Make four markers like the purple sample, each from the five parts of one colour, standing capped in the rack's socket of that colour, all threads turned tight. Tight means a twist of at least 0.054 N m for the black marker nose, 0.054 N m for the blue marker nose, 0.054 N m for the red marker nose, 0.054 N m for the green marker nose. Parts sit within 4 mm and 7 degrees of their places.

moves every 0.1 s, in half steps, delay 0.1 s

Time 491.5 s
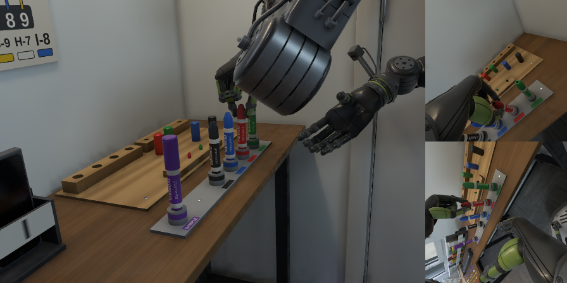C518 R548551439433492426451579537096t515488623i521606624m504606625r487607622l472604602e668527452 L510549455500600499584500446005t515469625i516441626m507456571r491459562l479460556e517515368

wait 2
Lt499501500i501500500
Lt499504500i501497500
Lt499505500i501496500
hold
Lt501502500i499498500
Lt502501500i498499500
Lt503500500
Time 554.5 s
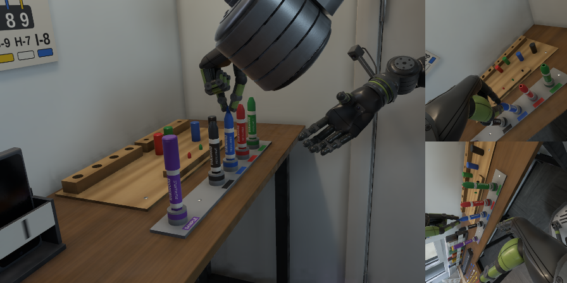C518 R548551439433492426451579537096t515488623i521606624m504606625r487607622l472604602e668527452 L503542439500600495585497447000t516461624i516444626m507456567r490458560l479460554e513505353

L501494502m499500500
Lm500500501r500500501l500500501
Lt500494498m500500502
hold
hold
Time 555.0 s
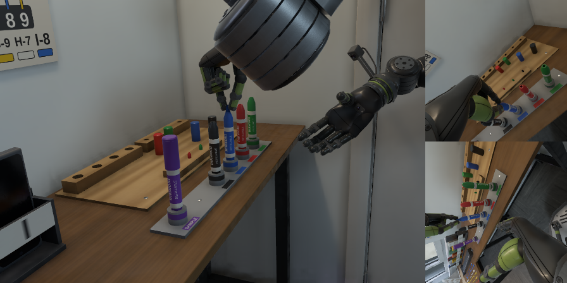C518 R548551439433492426451579537096t515488623i521606624m504606625r487607622l472604602e668527452 L503541439500600495585497447000t515461624i516444626m506456567r490458560l478460554e513505353

hold
L501500502
L501502502
hold
L503502501
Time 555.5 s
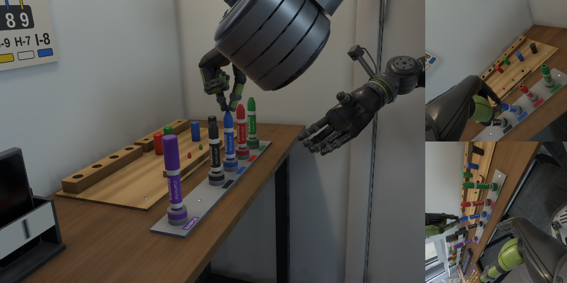C518 R548551439433492426451579537096t515488623i521606624m504606625r487607622l472604602e668527452 L503542439500600495585497447000t515462624i516444626m506456568r490458560l478460554e513505353

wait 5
L501500502
Lt501495499i501504499
Lt500498500i500501500
Lt500501500i500499500
Lt500503500i500497500
Lt500505499i499495499
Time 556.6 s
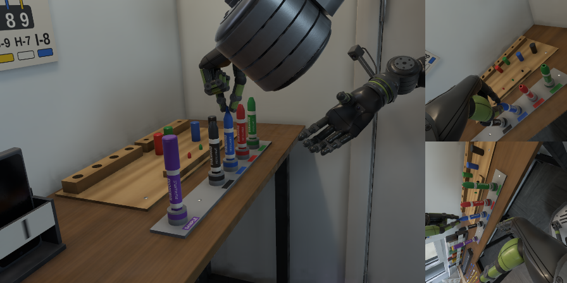C518 R548551439433492426451579537096t515488623i521606624m504606625r487607622l472604602e668527452 L503542439500600495585497447000t515463625i516442626m506456568r490458560l478460554e513505353

Lt500510500i499491499m500500502r500500502l500500502
Lt500507500i499494499
Lt500504500i499497500m500500502l500500503
Lm500500502r500500502
Lm500500502
Lm500500502r500500502l500500501
